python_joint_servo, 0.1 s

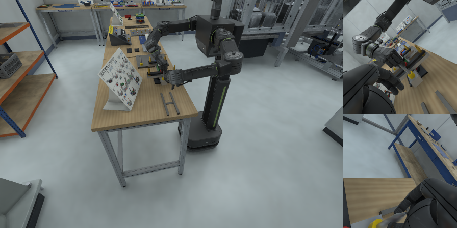R joints 85 6 -93 74 122 -69 -68, 445 114 1034, -2 1 -100, -61 79 2, 5, tips 13 27 104, 13 52 106, 5 37 62, -8 34 56, -17 33 50. L joints 84 77 -93 83 147 -80 -94, 445 355 1070, 0 -34 -94, -1 94 -34, 52, tips 13 -7 105, 20 -71 106, 6 -72 105, -9 -34 55, -18 -33 50. Torso joints 803. Base. Camera 655 1177 1595, -19 -71 -67, -97 23 2
right.servo_j([1.485, 0.113, -1.621, 1.289, 2.122, -1.196, -1.195])
right.gripper.move(0.005)
right.move_thumb(0.013, 0.027, 0.104)
right.move_index(0.013, 0.052, 0.106)
right.move_middle(0.005, 0.037, 0.062)
right.move_ring(-0.008, 0.034, 0.056)
right.move_little(-0.017, 0.033, 0.050)
left.servo_j([1.460, 1.347, -1.620, 1.443, 2.573, -1.403, -1.647])
left.gripper.move(0.052)
left.move_thumb(0.013, -0.007, 0.105)
left.move_index(0.020, -0.071, 0.106)
left.move_middle(0.006, -0.072, 0.105)
left.move_ring(-0.009, -0.034, 0.055)
left.move_little(-0.018, -0.033, 0.050)
torso.move(0.803)
base.move(0.000, 0.000, 0.000)

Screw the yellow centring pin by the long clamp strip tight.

right.servo_j([1.485, 0.113, -1.622, 1.289, 2.121, -1.194, -1.193])
right.gripper.move(0.004)
right.move_thumb(0.013, 0.029, 0.104)
right.move_index(0.014, 0.048, 0.105)
left.servo_j([1.460, 1.347, -1.620, 1.442, 2.573, -1.403, -1.648])
left.move_index(0.020, -0.072, 0.106)
left.move_ring(-0.009, -0.034, 0.056)
left.move_little(-0.017, -0.033, 0.050)
